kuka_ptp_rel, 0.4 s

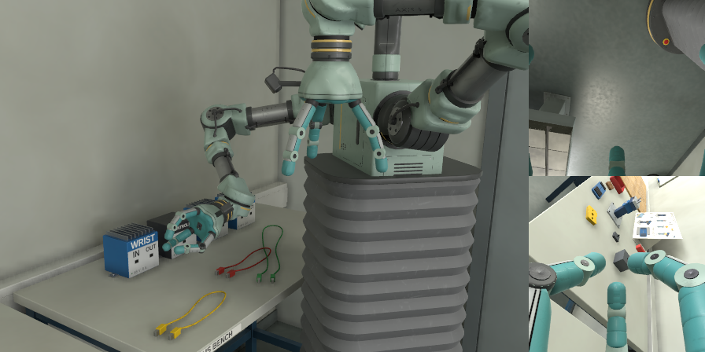R joints 84 19 -131 112 127 70 -11, 537 62 233, 71 67 -20, 68 -59 44, 24, tips 0 -20 147, 17 10 146, -17 10 146. L joints 9 121 9 120 -90 109 -95, 299 414 484, 0 0 -100, 0 -100 0, 142, tips 0 82 147, 71 -41 147, -71 -41 147. Torso joints 487. Base. Camera 537 1131 627, -19 -96 -22, -98 19 1

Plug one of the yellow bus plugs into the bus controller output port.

R: PTP_REL {A1 -1.45, A2 0.41, A3 -1.17, A4 1.10, A5 11.42, A6 -2.39, A7 -6.22}
R: GRIP(24.2)
